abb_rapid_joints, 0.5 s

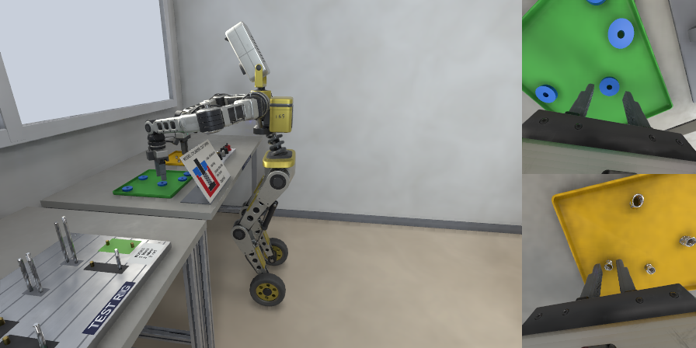R joints 86 17 -101 75 -90 78 -123, 502 -57 28, 0 0 -100, -3 100 0, 26. L joints 83 74 -93 99 -94 81 -110, 415 400 49, 0 0 -100, -70 71 0, 52. Torso joints 386. Base. Camera -151 1414 449, 12 -93 -34, -99 -13 0
T_ROB_R: MoveAbsJ [86.4,16.6,-100.7,75.4,-90.4,77.7,-122.7], vmax, fine, tool0;
T_ROB_R: g_MoveTo 26.3;
T_ROB_L: MoveAbsJ [82.5,74.1,-92.6,98.9,-93.5,80.7,-110.1], vmax, fine, tool0;
T_ROB_L: g_MoveTo 52.3;
Set_torso [386.2];
Set_base [0.0,0.0,0.0];

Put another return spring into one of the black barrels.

T_ROB_R: MoveAbsJ [86.0,16.5,-100.9,75.0,-90.6,77.3,-122.9], vmax, fine, tool0;
T_ROB_R: g_MoveTo 23.3;
